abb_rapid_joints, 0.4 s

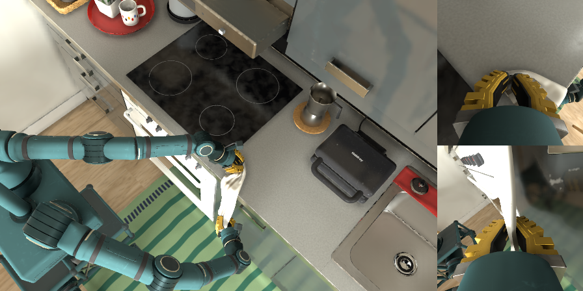R joints -110 -83 -141 53 10 70 64, 522 -458 714, 45 82 -35, 82 -54 -21, 1. L joints -50 98 -52 28 62 35 149, 664 -387 919, 44 -53 -73, -77 -64 0, 6. Torso joints 107. Camera 170 -710 2226, 34 30 -89, 71 -71 3
T_ROB_R: MoveAbsJ [-109.6,-83.3,-141.3,53.0,9.5,69.8,63.7], vmax, fine, tool0;
T_ROB_R: g_MoveTo 0.6;
T_ROB_L: MoveAbsJ [-50.2,98.4,-51.9,28.2,61.8,35.2,149.0], vmax, fine, tool0;
T_ROB_L: g_MoveTo 6.1;
Set_torso [106.6];

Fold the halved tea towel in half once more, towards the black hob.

T_ROB_R: MoveAbsJ [-109.7,-83.4,-141.3,52.8,9.5,69.9,63.8], vmax, fine, tool0;
T_ROB_R: g_MoveTo 0.7;
T_ROB_L: MoveAbsJ [-49.8,99.1,-52.4,27.3,61.4,35.4,149.7], vmax, fine, tool0;
T_ROB_L: g_MoveTo 6.9;
